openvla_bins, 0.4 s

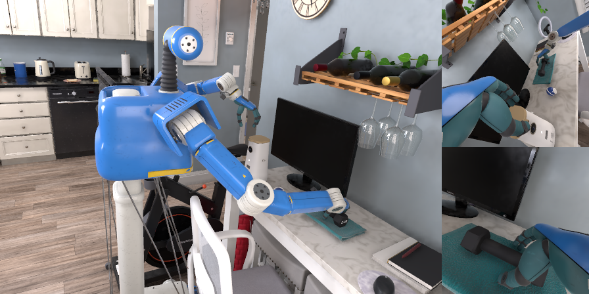R 469 283 1363, -12 67 73, 88 -27 39, 65, tips 15 7 124, 21 87 126, 4 87 126. L 128 -109 1542, 2 94 34, -98 -4 18, 46, tips 15 -16 124, 21 -77 125, 4 -77 125. Base. Camera 1654, 6 -94 -35

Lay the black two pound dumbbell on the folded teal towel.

128 126 127 128 128 128 204 128 125 128 128 130 128 128 131 128 128 128 128 128 128 128 123 128 128 128 128 128 128 128 128 128 128 128 128
